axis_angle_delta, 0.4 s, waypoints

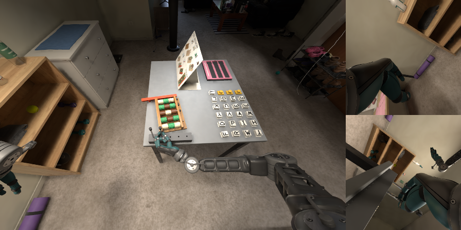R 486 -53 93, 100 -8 -1, 8 100 0, 6, tips 15 36 124, 24 57 125, 6 57 125, -10 40 66. L 427 545 185, -47 16 -87, -28 -96 -2, 21, tips 15 -21 124, 15 -72 125, 7 -44 74, -10 -41 66. Base. Head -20 57. Camera 225 -24 695, 51 -19 -84, -35 -94 0

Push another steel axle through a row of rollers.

right position: 0.0 0.0 0.0; gripper: 0.0; thumb: 0.1 0.9 -0.3; index: -0.1 -0.3 -0.2; middle: 0.0 -0.3 -0.1; ring: 0.0 0.1 -0.3
left position: 0.0 0.0 0.0; gripper: 2.1; thumb: 0.0 0.0 0.0; index: 0.0 0.0 0.0; middle: 0.0 0.0 0.0; ring: 0.0 0.0 0.0
head: 0.1 0.0
